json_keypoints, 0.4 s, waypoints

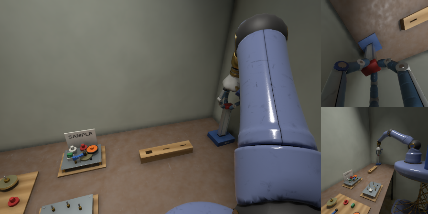R 643 -198 200, 8 5 -100, 66 75 9, 25, tips 0 -22 144, 14 8 144, -21 10 144. Base. Camera -32 152 586, 87 -7 -50, -7 -100 2
{"arm": {"points": [633.1, -204.5, 319.1, 628.1, -215.1, 197.6, 657.5, -181.6, 201.7], "thumb": [0.0, -21.8, 143.7], "index": [13.7, 8.4, 144.0], "middle": [-20.7, 10.5, 144.1]}, "base": [0.0, 0.0, 0.000]}

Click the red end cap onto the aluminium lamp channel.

{"arm": {"points": [634.0, -205.5, 306.7, 633.9, -209.3, 185.9, 652.6, -187.9, 188.6], "thumb": [0.0, -6.6, 137.5], "index": [-3.3, -1.4, 132.0], "middle": [2.3, -1.3, 132.0]}, "base": [0.0, 0.1, 0.000]}
